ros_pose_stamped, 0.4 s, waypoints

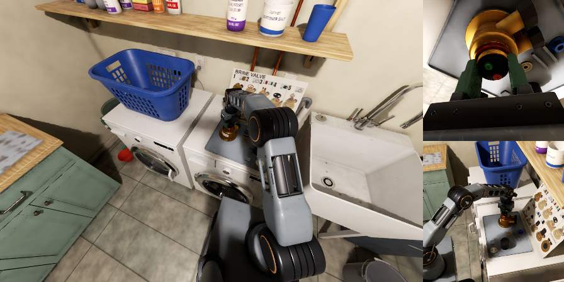R 565 267 101, 0 0 -100, 71 -71 0, 41. Base. Camera 9 190 698, 55 19 -81, 32 -95 0
pose: {position: {x: 0.5654, y: 0.2675, z: 0.1010}, orientation: {x: -0.924, y: -0.382, z: 0.000, w: 0.000}}
gripper: {position: 0.0408}
base: {forward: 0.0000, left: 0.0000, turn_left: 0.000}

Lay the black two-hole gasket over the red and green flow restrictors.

pose: {position: {x: 0.5654, y: 0.2676, z: 0.0999}, orientation: {x: -0.924, y: -0.382, z: 0.000, w: -0.001}}
gripper: {position: 0.0508}
base: {forward: 0.0001, left: 0.0000, turn_left: 0.000}
